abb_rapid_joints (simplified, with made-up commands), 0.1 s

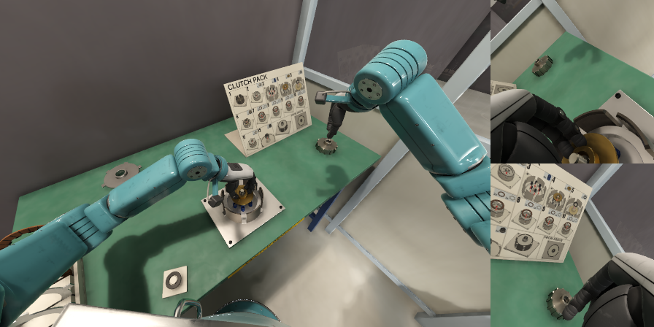R joints 69 30 -44 106 34 -106 54, 557 -190 248, 4 -1 -100, 98 -17 4, 9, tips 15 30 125, 15 63 126, 6 44 74. L joints 44 29 -50 117 43 -76 13, 435 47 88, 0 -3 -100, -65 76 -2, 27, tips 16 -25 124, 25 -67 126, 6 -67 125. Torso joints 341. Base. Camera 136 8 546, 67 7 -74, 10 -100 0
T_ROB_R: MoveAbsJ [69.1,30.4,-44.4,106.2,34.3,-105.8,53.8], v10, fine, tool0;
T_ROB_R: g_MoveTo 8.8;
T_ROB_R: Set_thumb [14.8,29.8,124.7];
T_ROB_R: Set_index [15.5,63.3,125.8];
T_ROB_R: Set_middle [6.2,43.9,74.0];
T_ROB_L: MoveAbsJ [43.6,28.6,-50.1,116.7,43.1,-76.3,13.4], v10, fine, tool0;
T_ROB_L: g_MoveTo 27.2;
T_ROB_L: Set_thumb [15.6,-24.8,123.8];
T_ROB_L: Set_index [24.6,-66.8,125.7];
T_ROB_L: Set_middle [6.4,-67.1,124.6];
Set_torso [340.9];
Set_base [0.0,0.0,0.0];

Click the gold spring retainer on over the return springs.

T_ROB_R: g_MoveTo 8.7;
T_ROB_R: Set_thumb [14.7,29.9,124.7];
T_ROB_R: Set_index [15.0,63.4,125.8];
T_ROB_R: Set_middle [6.1,43.9,74.1];
T_ROB_L: MoveAbsJ [43.4,28.6,-50.2,116.5,42.9,-76.0,13.3], v30, fine, tool0;
T_ROB_L: g_MoveTo 12.5;
T_ROB_L: Set_thumb [16.8,-34.7,121.4];
T_ROB_L: Set_index [23.3,-61.7,124.4];
T_ROB_L: Set_middle [6.2,-63.9,124.0];
Set_base [0.0,-0.2,0.0];
